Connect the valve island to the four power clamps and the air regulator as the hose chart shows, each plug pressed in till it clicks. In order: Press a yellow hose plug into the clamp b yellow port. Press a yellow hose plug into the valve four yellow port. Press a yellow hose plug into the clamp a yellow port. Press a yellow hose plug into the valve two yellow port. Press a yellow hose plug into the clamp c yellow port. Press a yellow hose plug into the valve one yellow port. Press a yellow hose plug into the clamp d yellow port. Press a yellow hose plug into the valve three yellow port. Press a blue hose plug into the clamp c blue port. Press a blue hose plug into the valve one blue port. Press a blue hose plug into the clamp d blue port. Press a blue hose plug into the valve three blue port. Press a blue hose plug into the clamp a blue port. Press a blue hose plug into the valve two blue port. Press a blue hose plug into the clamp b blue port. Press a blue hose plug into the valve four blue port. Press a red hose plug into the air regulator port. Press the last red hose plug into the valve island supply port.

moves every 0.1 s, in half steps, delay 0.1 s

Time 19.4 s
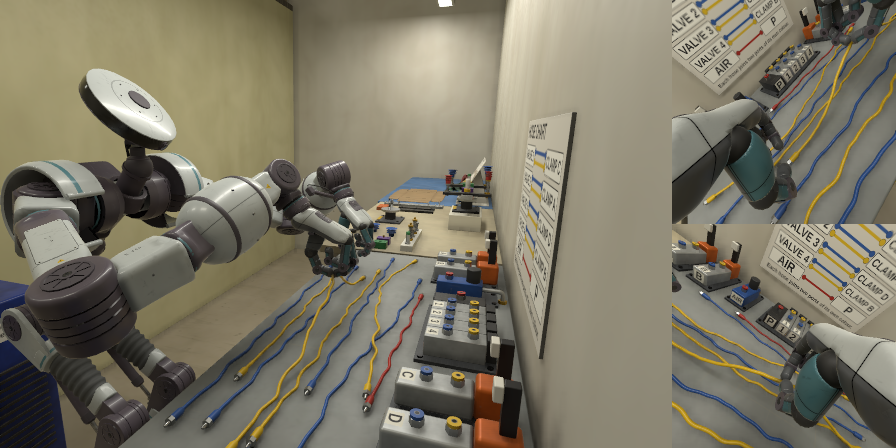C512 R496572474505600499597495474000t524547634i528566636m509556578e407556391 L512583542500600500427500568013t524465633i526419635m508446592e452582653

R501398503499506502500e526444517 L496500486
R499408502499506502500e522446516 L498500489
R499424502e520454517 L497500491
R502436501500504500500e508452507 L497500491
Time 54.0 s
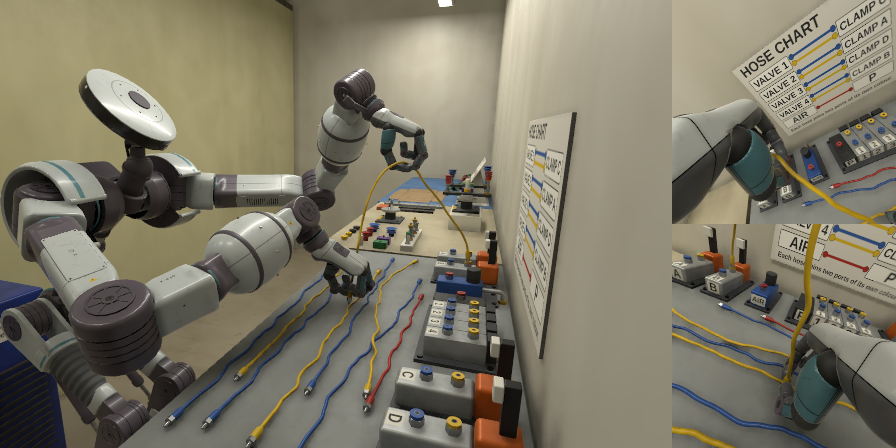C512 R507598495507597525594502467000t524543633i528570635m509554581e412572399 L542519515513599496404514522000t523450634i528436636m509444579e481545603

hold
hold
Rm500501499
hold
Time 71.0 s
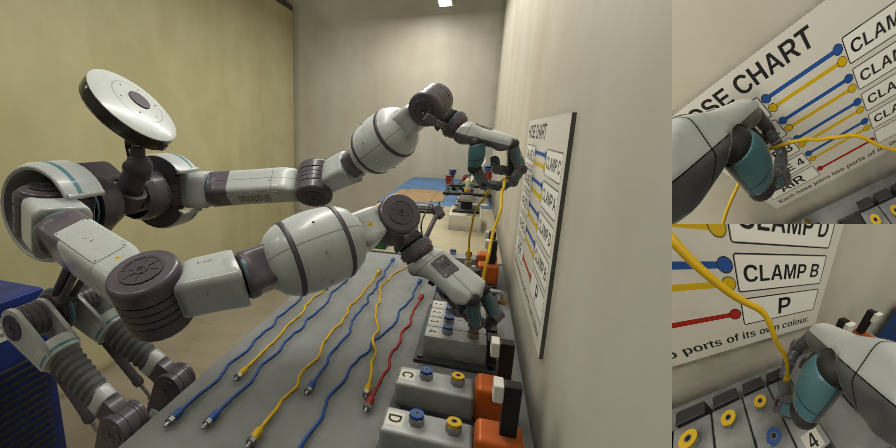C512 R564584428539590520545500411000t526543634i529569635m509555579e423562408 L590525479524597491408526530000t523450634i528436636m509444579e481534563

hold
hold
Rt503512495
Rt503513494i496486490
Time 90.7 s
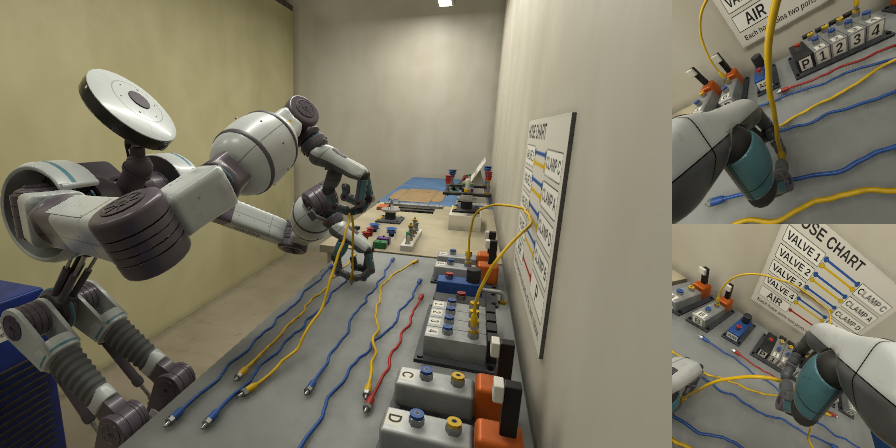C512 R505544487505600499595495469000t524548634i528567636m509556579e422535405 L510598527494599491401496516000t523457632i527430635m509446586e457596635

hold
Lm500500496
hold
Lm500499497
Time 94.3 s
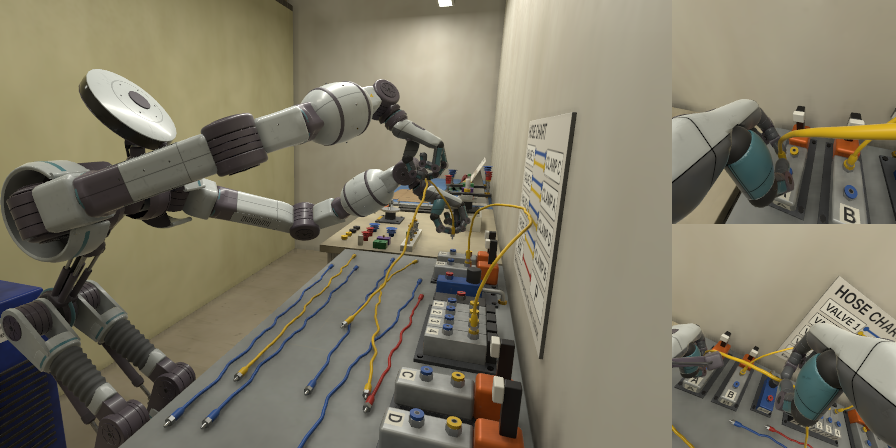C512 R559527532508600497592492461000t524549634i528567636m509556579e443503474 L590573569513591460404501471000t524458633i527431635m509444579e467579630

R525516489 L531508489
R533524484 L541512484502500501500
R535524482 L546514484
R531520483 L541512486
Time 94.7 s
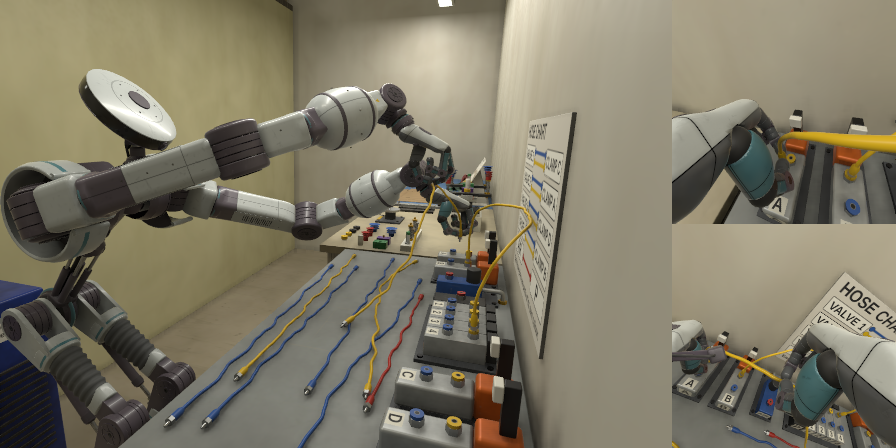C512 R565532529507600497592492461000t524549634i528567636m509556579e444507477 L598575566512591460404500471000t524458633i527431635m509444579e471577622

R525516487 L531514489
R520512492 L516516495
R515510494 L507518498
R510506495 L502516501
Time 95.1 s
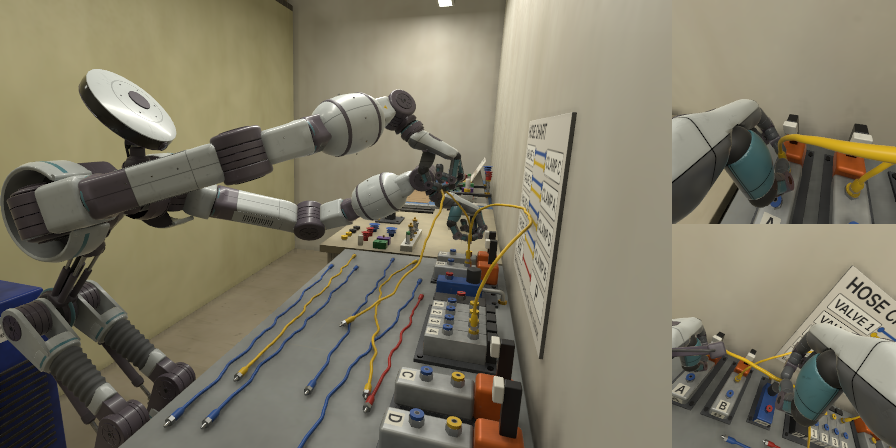C512 R570535527507600497592492461000t524549634i528567636m509556579e445509481 L603579565512591460404500471000t524458633i527431635m509444579e472576618

R507506498 L500512500
R505504497 L498508499501500498500
R505504497 L499508502
R505502497 L499508502
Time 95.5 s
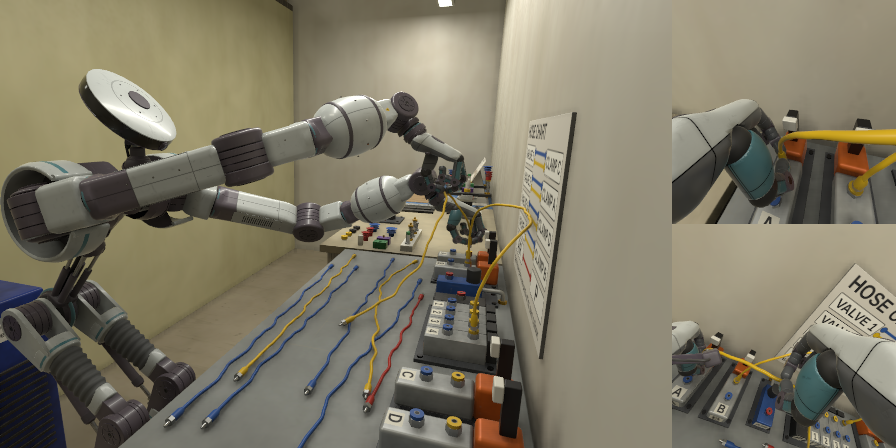C512 R571536526508600497592492461000t524549634i528567636m509556579e445510482 L603581565513591461404501471000t524458633i527431635m509444579e471578619

R505502497 L500506500
R503502499
hold
hold
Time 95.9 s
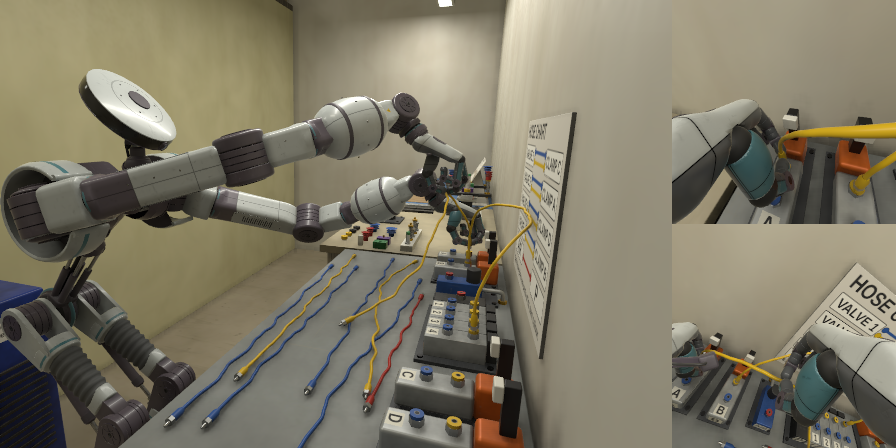C512 R572537526508600497592492461000t524549634i528567636m509556579e445511482 L603582565513591461404501471000t524458633i527431635m509444579e471578619

hold
L500506500t503488495i502512493
L500510500t503487494i503513492
L500514500t503486494
L500520500
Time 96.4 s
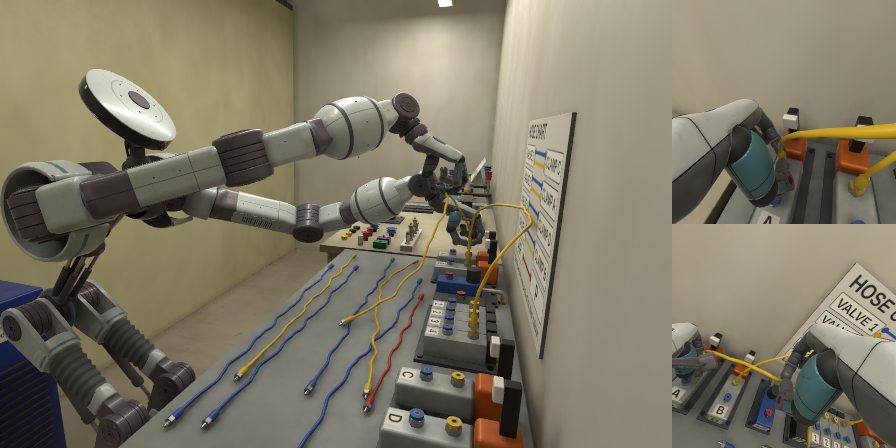C512 R572536526508600497592492461000t524549634i528567636m509556579e445511482 L602582565513591461404501471000t525457632i530431635m509444579e471579619

L501522498i499514492
L503524499
L503526499501500503500
L503526499
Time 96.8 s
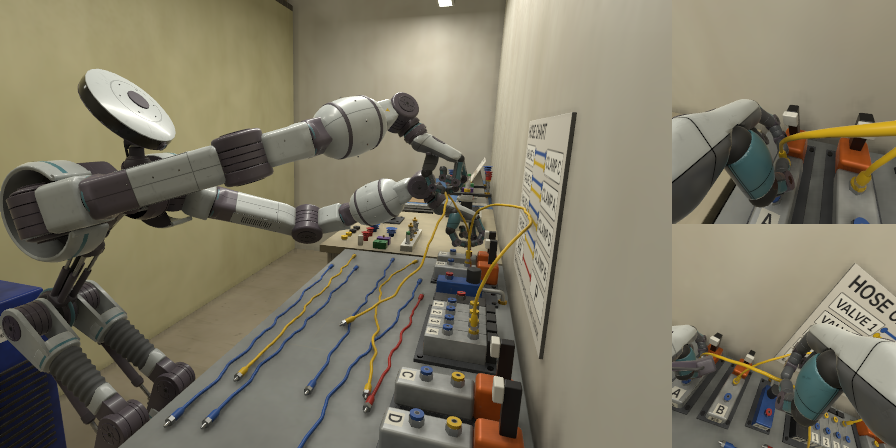C512 R571536526508600497592492461000t524549634i528567636m509556579e445511482 L602584565513591461404502471000t525457632i532431635m509444579e471580619

hold
L503522499
hold
hold
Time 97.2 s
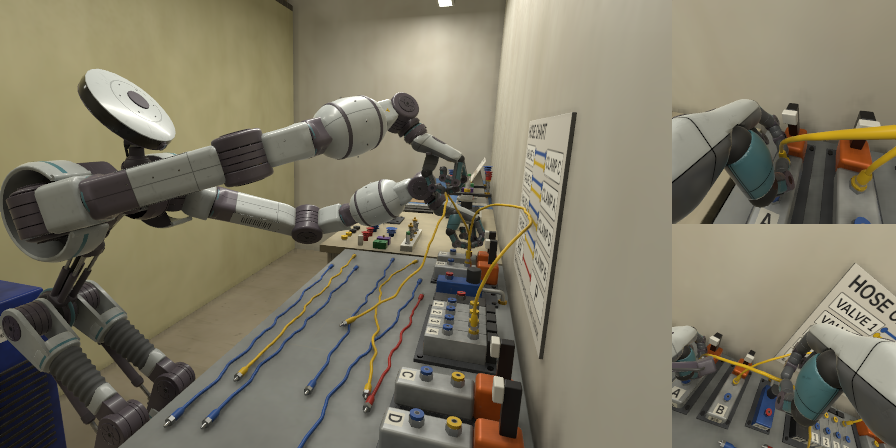C512 R571536526508600497592492461000t524549634i528567636m509556579e445511482 L602584565513591461404502471000t525457632i532431635m509444579e471580619

L503514499
L503506499t504487495
L503500499
L503496499
hold
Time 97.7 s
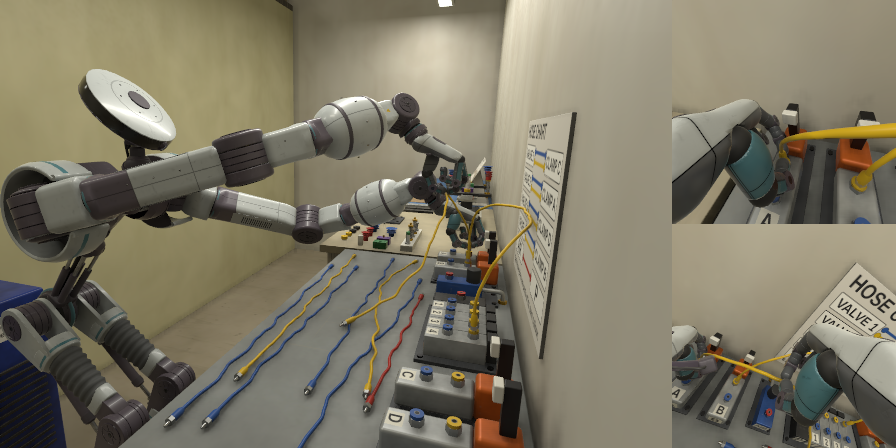C512 R572537526508600497592492461000t524549634i528567636m509556579e445511482 L602584565512591461404501471000t525457632i532431635m509444579e471579619

L500496500
hold
hold
L500486494t502493497i498508495
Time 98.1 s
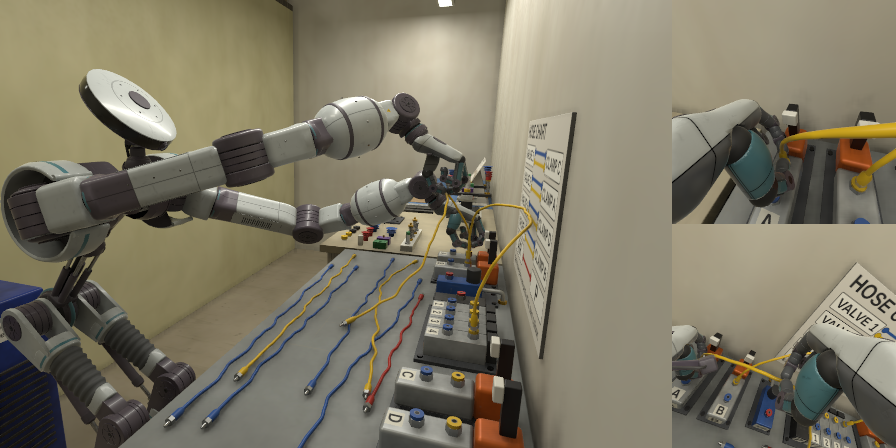C512 R572537526508600497592492461000t524549634i528567636m509556579e445511482 L602584565512591461404501471000t525457633i532431635m509444579e471579619

L499472489t500499500i500501500e508482496
L500454481t500501500i501500500e511472491
L498442476i502499500
L498448470t500501499i501497500
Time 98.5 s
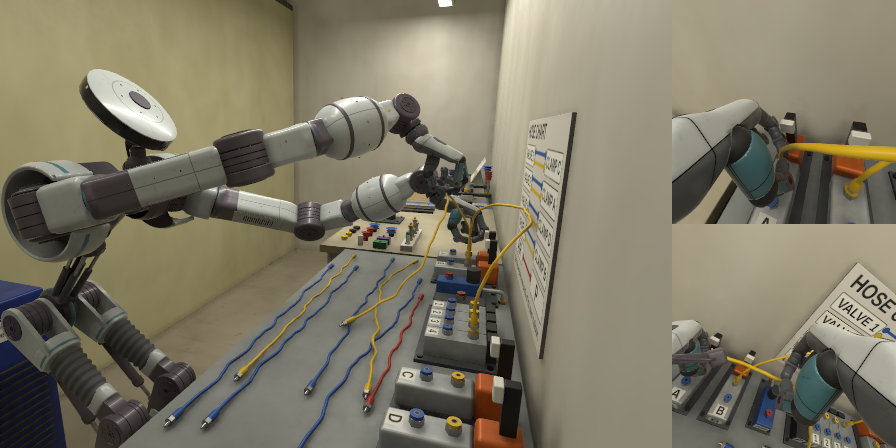C512 R571536527508600497592492461000t524549634i528567636m509556579e445511482 L602574562513591460405501470000t525458633i531433635m509444579e473575618

L500464468t501502500i501495501m500500501
R502502494500502500500 L502486482t500505500i499492501m500501504
Li500491501
Lt500501500i500491501m500501503
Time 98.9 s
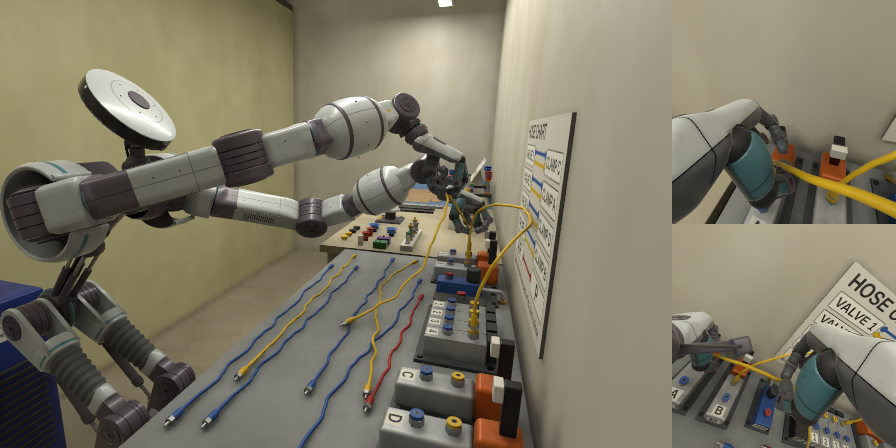C512 R572536525508600497591492460000t524549634i528567636m509556579e445511482 L602570557513591461404501471006t525462633i531427635m509445582e475572614

R501500504 Li499493501
Lt500498500i498495500m500500501
Li498497500
hold
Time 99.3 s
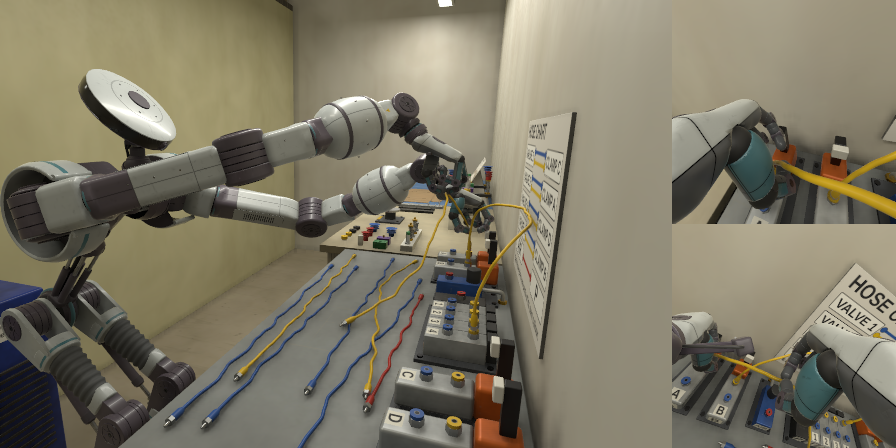C512 R572536526508600497591491460000t524549634i528567636m509556579e445511483 L602570558513591461404501471008t525461633i530420635m509445583e475572615

Li499500501
hold
Li500501501
R501504498 Lt499498500i496502500m500501510
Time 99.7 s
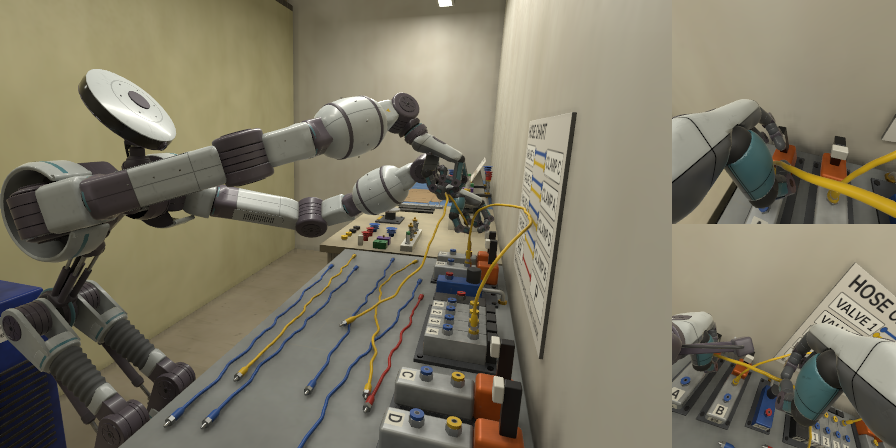C512 R572536526508600497591491460000t524549634i528567636m509556579e445511483 L602570558513591461404502472008t525461633i529420636m509445583e475572615

R498510499t501507496i501492495 Lt499496500i497505499
R494516498e502500482 Li498505499
R490526499i501493496e498500468 Lt500497500i500505500
R486534497e501512460 L500504500t500498501i500504501
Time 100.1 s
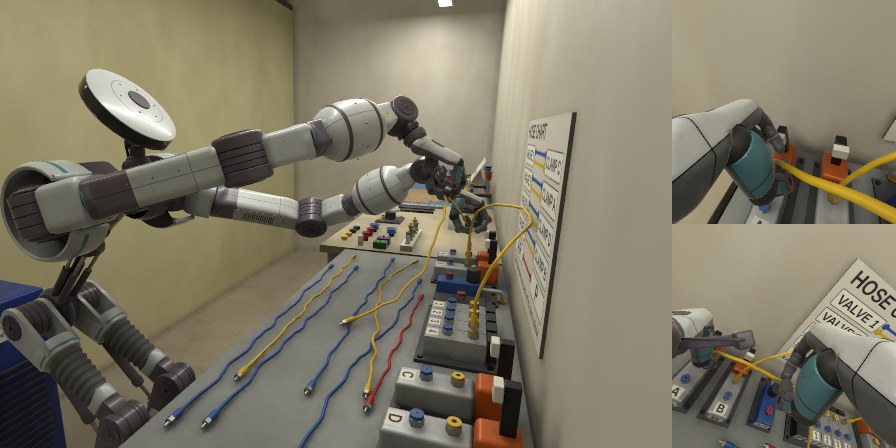C512 R570540526508600496591491460000t524548634i528567636m509556579e445511478 L602571559513591461404501471001t524457633i527426635m509446593e474572615

R483546494e503522454 Lt500498500i500504501
R479554495e503522453 Lt500497500i501505500
R475560494e502524450 L500496500t500496500i501505500
R472564495e501528452 L497496501t500496500i501505500
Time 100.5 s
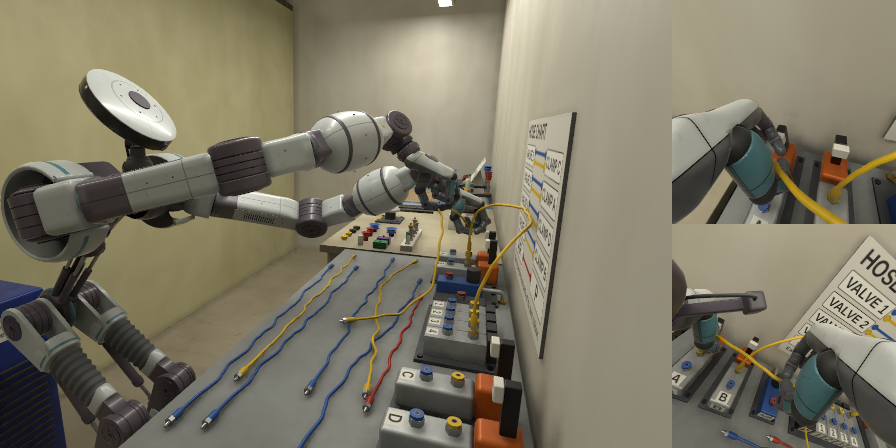C512 R565553525508600497591491460000t524548634i528567636m509556579e446516468 L602570558513591461404501471000t524454633i528432636m509446593e474572615

R477560494e501526460 L497498501t500496500
R480552496t501506497e498518468 L497498501t500496500i500504500
R484542497e499518477 L497496501t500496500i500505499
R486528497e499512483 L496496501t500495499
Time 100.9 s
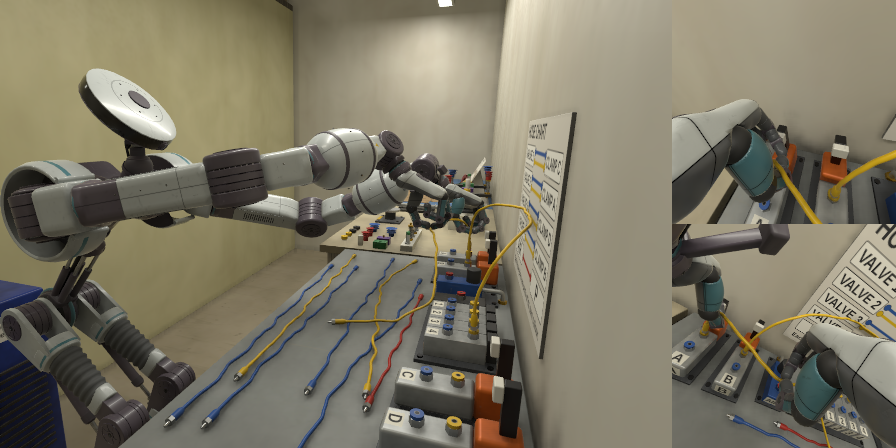C512 R561563524508600497591491460000t524548634i528567636m509556579e446521460 L601570558512591461404501471000t524451634i528435636m509446593e474572615

R492514497 L497496501t500494499
hold
Lt501493499
Lt501497497i501503497m500500499
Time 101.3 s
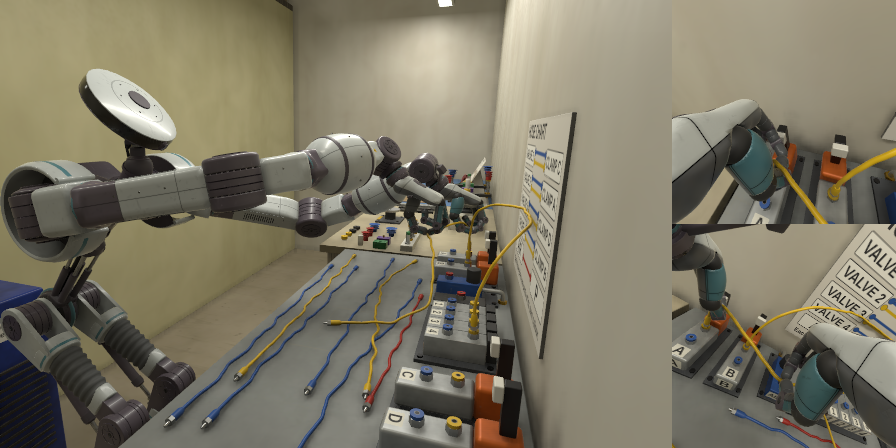C512 R560564524508600497591491460000t524548634i528567636m509556579e446521459 L601570558513591461404501471000t523451635i528435637m509446593e474572615

Lt501494496i501506496m500500497
Lt502492495i502508495m500501496
Lt501492496m500501496
Lm500500496
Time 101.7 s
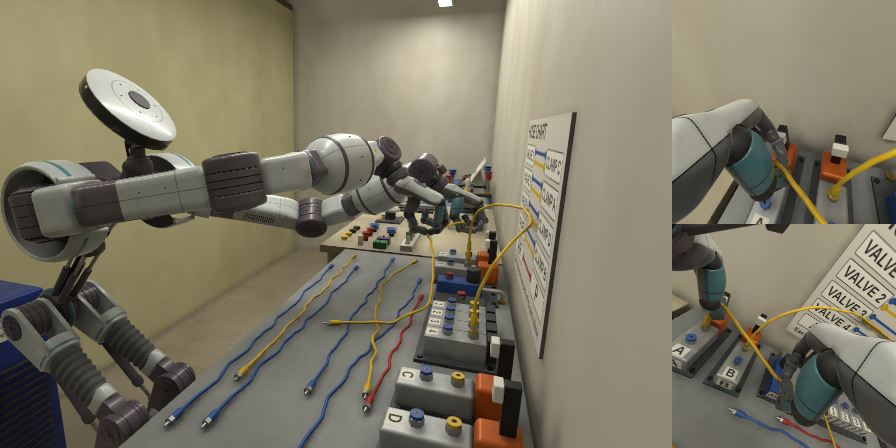C512 R560565524508600497591492460000t524548634i528567636m509556579e446521459 L601570559513591461404501471000t524451634i529436636m509447589e474572615

Lm500500496
R497492495t500504497i500496497m500499502 L494490498500502500500m500500496
R496480488t500496499i499505499m500499507 L489480494503504499500m500500496
R485474476500498500500t500488500i498513499m500499513 L480466491504506499500m500500496
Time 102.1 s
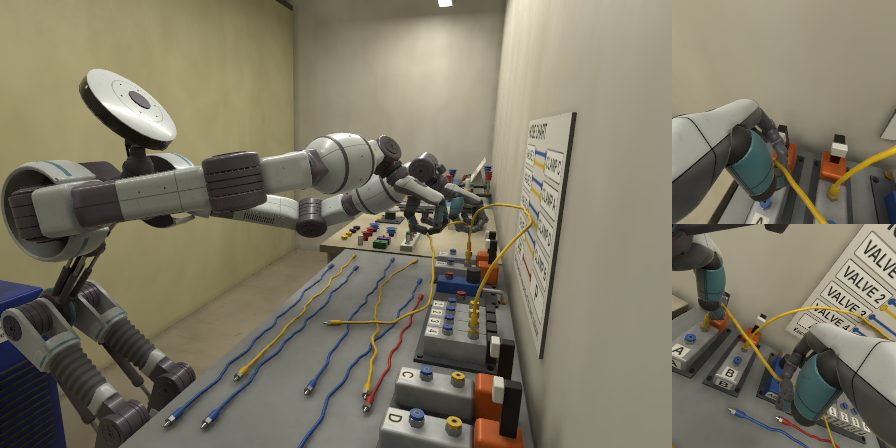C512 R560562522508600497591492460000t524547633i527569635m509555583e445520458 L600568558513592462404502473000t523450634i529436636m509446584e474572616

R467476468500492500500t500486501i498514500 L473452487507508498500m500500496
R449484457499486502500t500489500m500498505 L464442482509510497500m500500497
R436494451501482504500t500495500m500500503e469496403 L459440478511512498500m500499497
R426504445503478505500e459500391 L453432476513514498500e501480503
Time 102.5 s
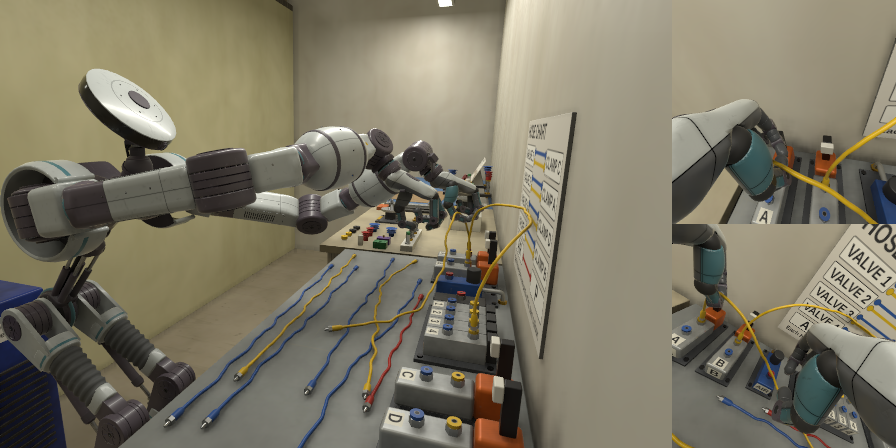C512 R550560514507600497595492469012t524535633i526581636m509553591e440519442 L593557555513593467402506479000t523450634i529436636m509446580e475568617

R418508443503476505500e452506387 L446426473515516499500m500498498e508464503
R411512438502474507500e445512387 L437426468515518499500
R409508438502474507500e441512394 L429426466516518497500
R408510440502474507500e437518399 L424438462518520498500
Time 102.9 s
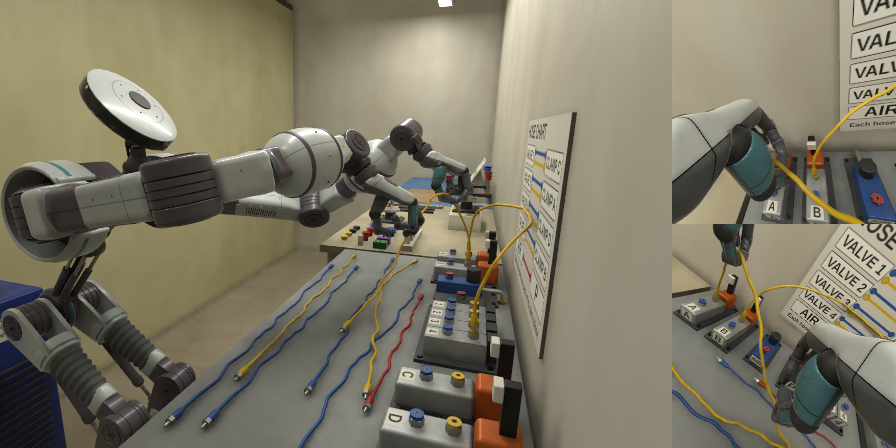C512 R531562501505600498599495487013t524534633i526582636m509554593e429521417 L580542549512596476401510493000t523450634i529436636m509444578e476562618

R412510441502474507500e434518406 L422442461518520496500
R414520442502474507500e434522414 L422448461518520498500
R417528445502474507500e432524420 L424448462515520499500
R439544461502480507500 L430450464515518499500
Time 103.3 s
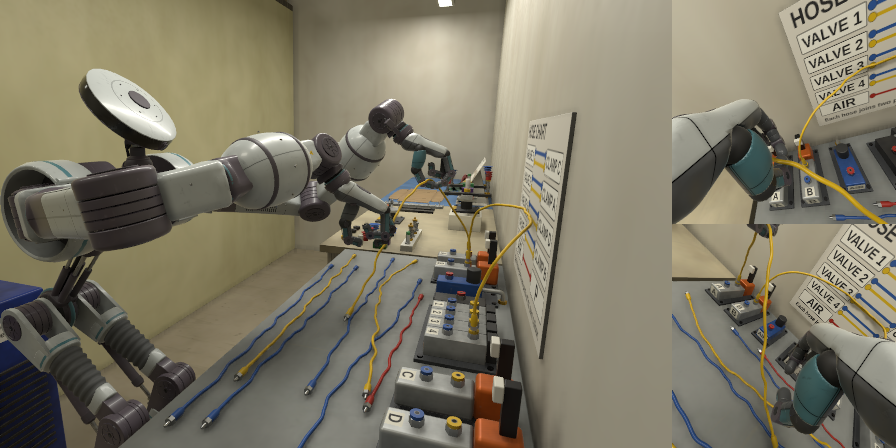C512 R513566489502600499600498506013t524534633i526582636m509554593e414525398 L563530541513598487401514509000t523450634i529436636m509444578e476557618

R466564482501490504500 L437458468513514498500
R487568500501496504500 L449464475511512499500
R498560506 L460474482509510499500
R500544506 L469478485506508500500
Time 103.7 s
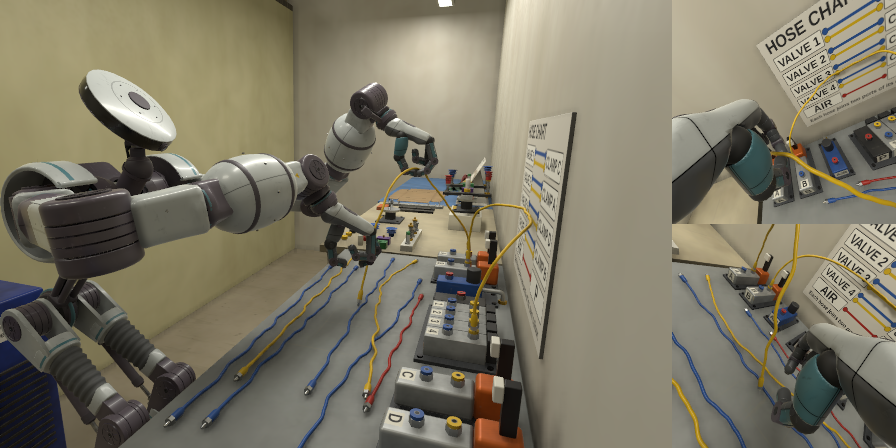C512 R508579487500600500599500511013t524534633i526582636m509554593e411533394 L552523535514599495403515519000t523450634i529436636m509444578e478552615

R501530504e502510501 L477484488506506500500
R499518502 L485490493
R500506500 L494494498500502500500
hold
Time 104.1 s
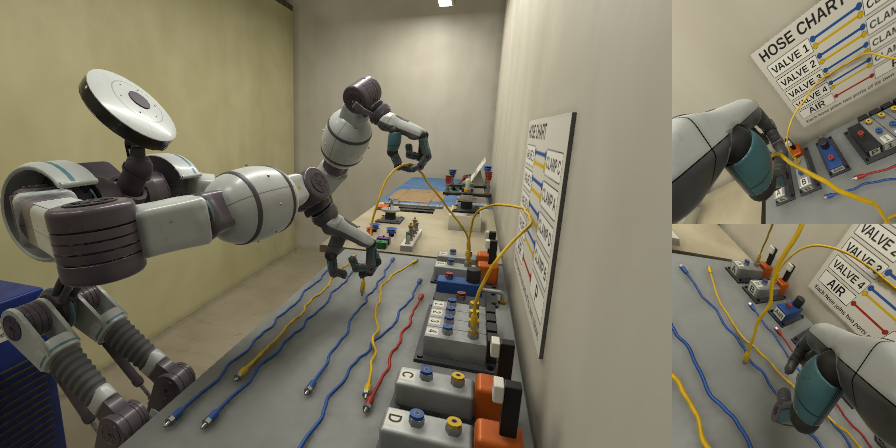C512 R508584488500600500599500511013t524534633i526582636m509554593e411535394 L548521534514599497404515523000t523450634i529436636m509444578e478551615

hold
hold
hold
hold
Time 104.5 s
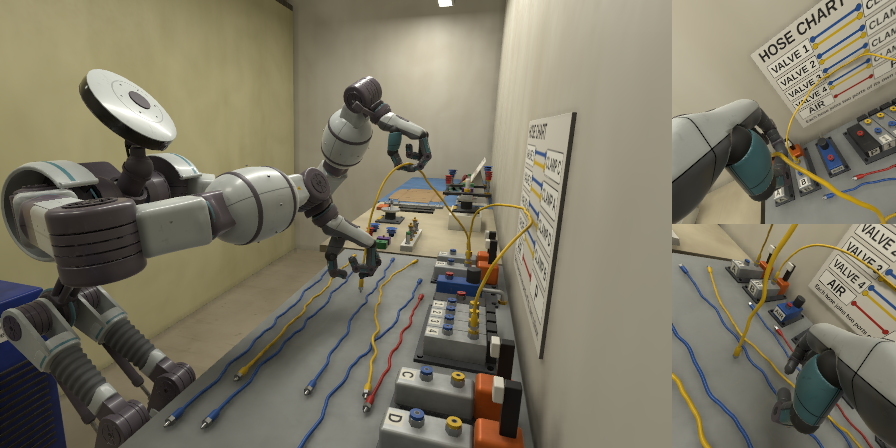C512 R508584488500600500599500511013t524534633i526582636m509554593e411535394 L549521534514599497404514523000t523450634i529436636m509444578e478551615

hold
R499498497
hold
hold
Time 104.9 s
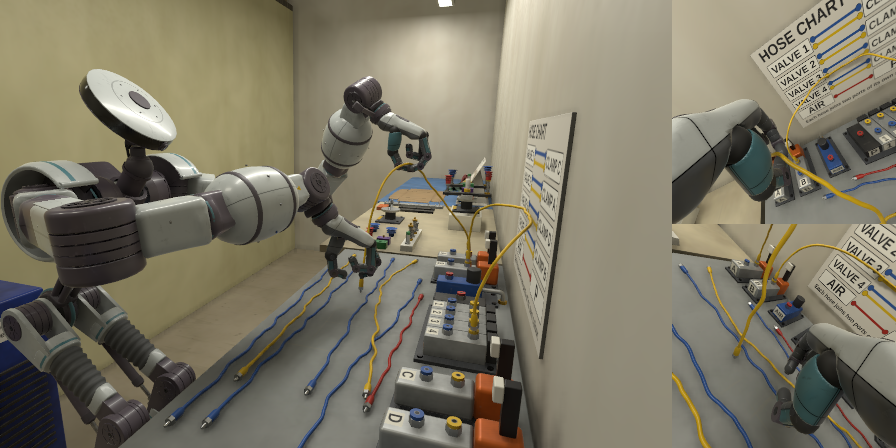C512 R508583487500600500599500511013t524534633i526582636m509554593e411535394 L549521534514599497404514523000t523450634i529436636m509444578e478551615

hold
hold
hold
hold
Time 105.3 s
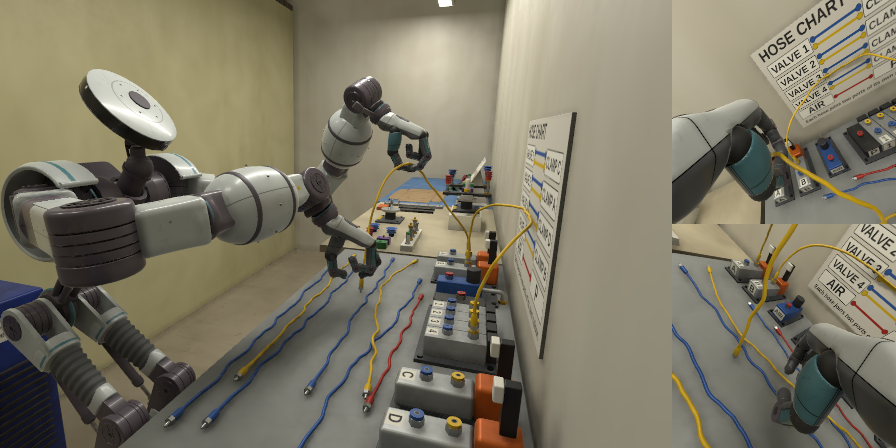C512 R508583488500600500599500511013t524534633i526582636m509554593e411535394 L549521534514599497404514523000t523450634i529436636m509444578e478551615

R501504509504504499500
R505510516509510499500
R507516523513516498500
R508520528517520499500
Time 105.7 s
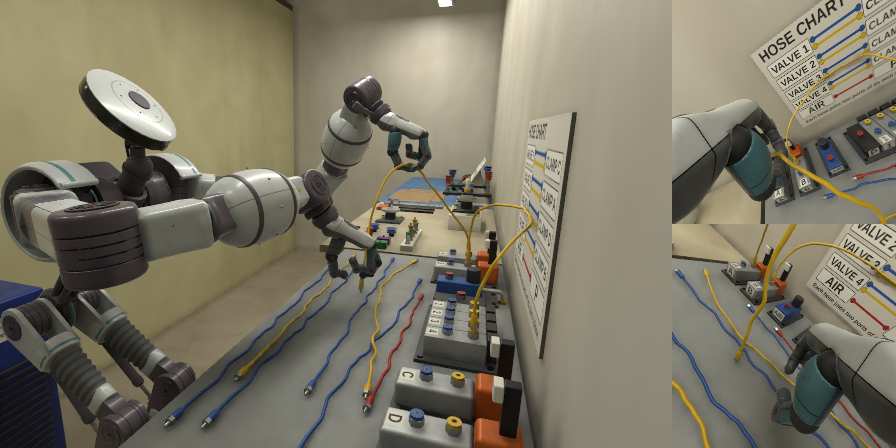C512 R509585491501600506600499504013t524534633i526582636m509554593e412538395 L549521534514599497404514523000t523450634i529436636m509444578e478551615

R507522534520522498500
R509524537522524497500e511528510
R508526539523524499500
R509524537522524499500
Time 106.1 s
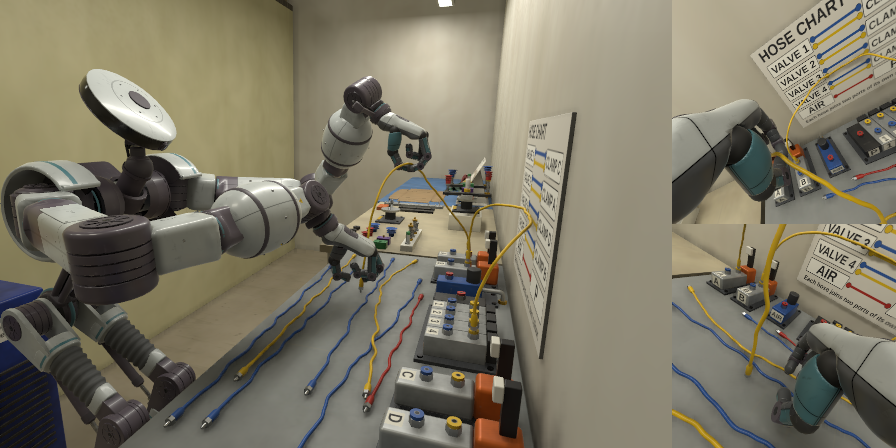C512 R511590499504598522599499486013t524534633i526582636m509554593e415544397 L549521534514599497404514523000t523450634i529436636m509444578e478551615

R509526537522524499500
R511524537520522498500
R512524540515518499500
R511524542509512499500e523520527
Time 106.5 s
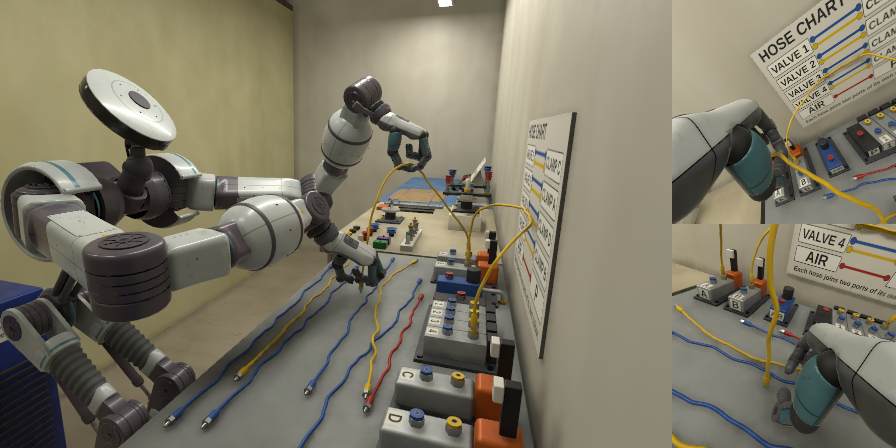C512 R514596508509593534595502470013t524534633i526582636m509554593e419552402 L549521534514599497404514523000t523450634i529436636m509444578e478551615

R509518537e520512523
R506510525501502498500e516506520
R502504513
hold
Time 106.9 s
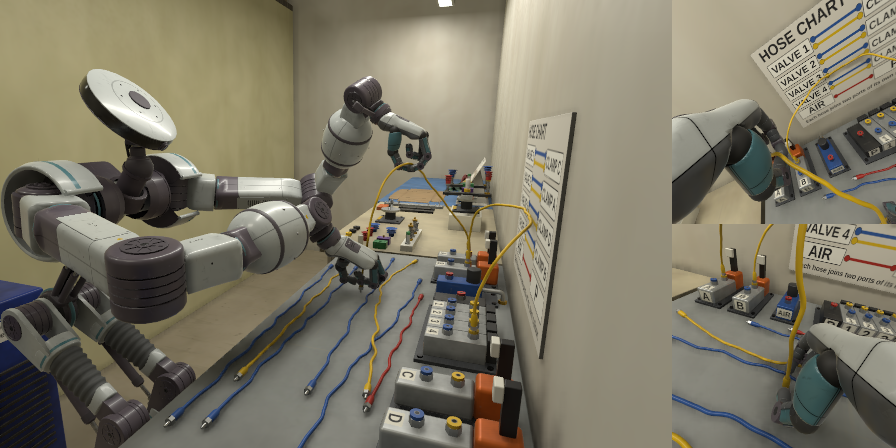C512 R516598514510593536595502468013t524534633i526582636m509554593e422554406 L549521534514599497404514523000t523450634i529436636m509444578e478551615

hold
R500500500
hold
hold
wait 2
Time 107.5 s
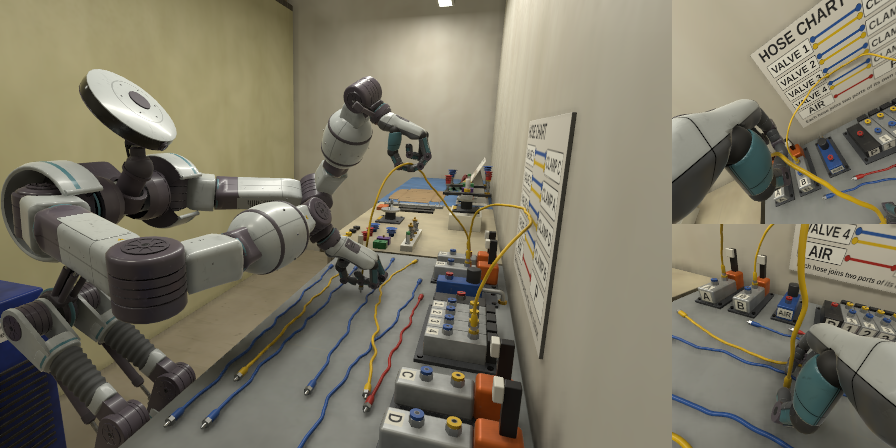C512 R516598514510593536595502468013t524534633i526582636m509554593e422554406 L549521534514599497404514523000t522450634i529436636m509444578e478551615

hold
Rt500504500i501496500
R499498497t500505500i501494500
hold
Ri501494500
R500500500t500501500i501494500
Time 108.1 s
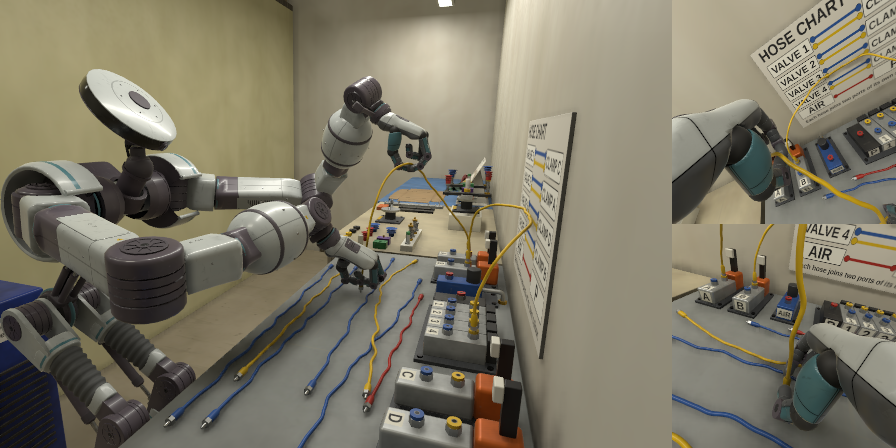C512 R515598514510593536595502468006t524539633i527576636m509554593e422554406 L549521534514599497404514523000t522450634i529436636m509444578e478551615

Rt500501500
Rt500503500i500494500
Rt500504500i500495500
Rt500500499i500499499
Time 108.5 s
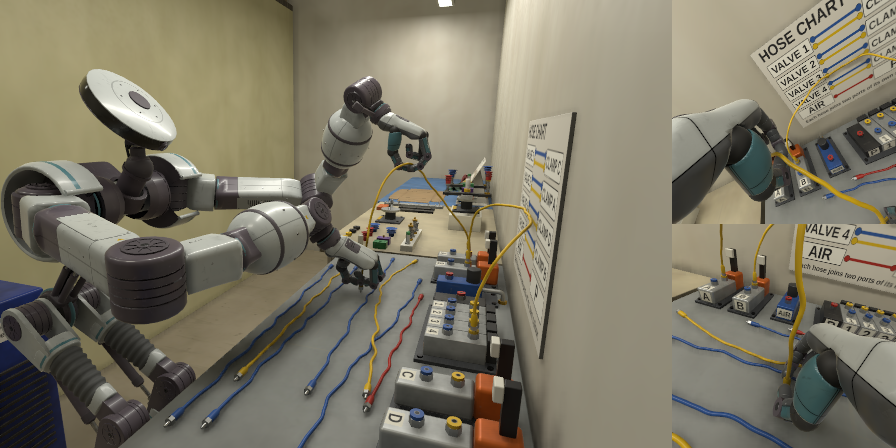C512 R516598514510593536595502468001t524540634i527570636m509554593e422554406 L549521534514599497404514523000t522450634i529436636m509444578e478551615

Rt500504498i501496497m500500498
Rt501508496i502493495m500499496
Rt501511495i502490494
Rm500500496
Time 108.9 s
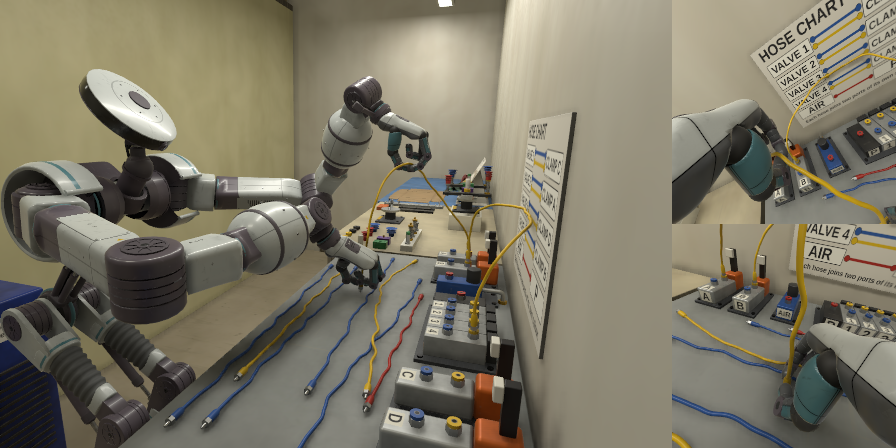C512 R516598514510593536595502468000t524542633i528569635m509554590e422554406 L549521534514599497404514523000t522450634i529436636m509444578e478551615

Rt501511496i501489495m500500496
Rm500500496
Rm500500496
R500498500i502489494m500500496
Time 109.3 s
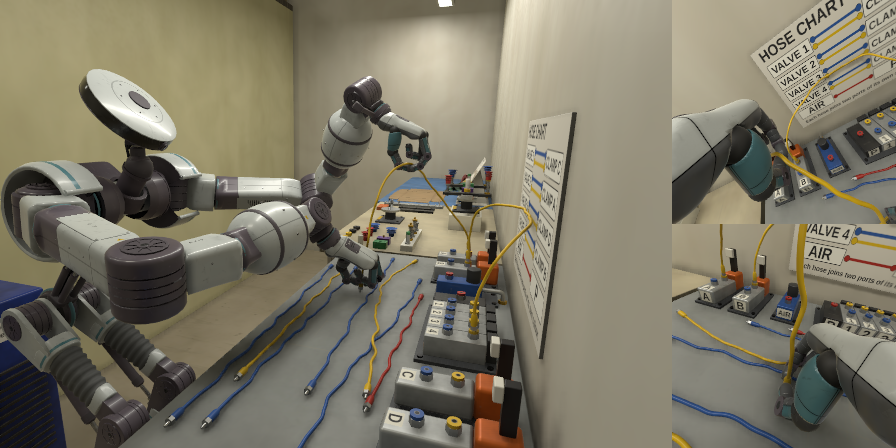C512 R516598514510593536595502468000t523542633i527569636m509554585e422554406 L549521534514599497404514523000t522450634i529436636m509444578e478551615

R502486494500502500500 L504498495
R506470489500504500500m500500496 L512498489
R510452484500506500500 L518498483501502498500
R513442479500510500500e501464498 L523500480499502496500
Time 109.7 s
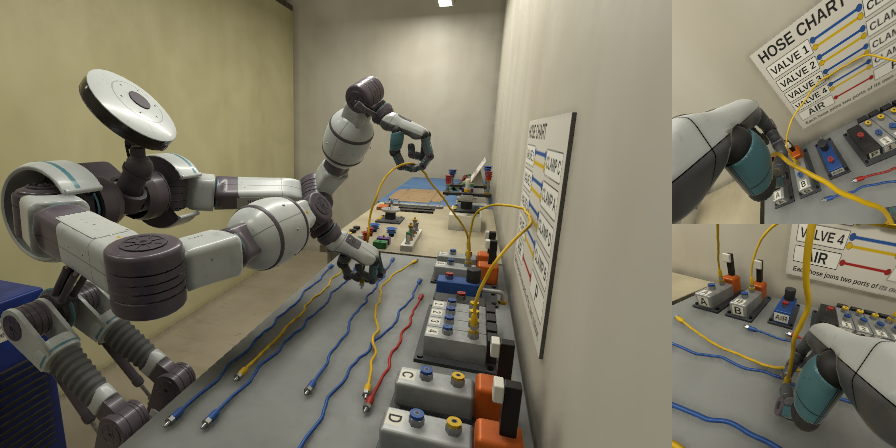C512 R517592512511593536594502465000t523542633i527569636m509554580e422551405 L551521532514599497404515524000t522450634i529436636m509444578e479550612

R520430471501514498500m500502498e501456498 L529500478499502496500
R528426461501518498500e499460497 L534500475499502496500
R541442442501522498500e496470494 L540500469499502496500
R552464427501526498500e496480494 L545502467499504496500
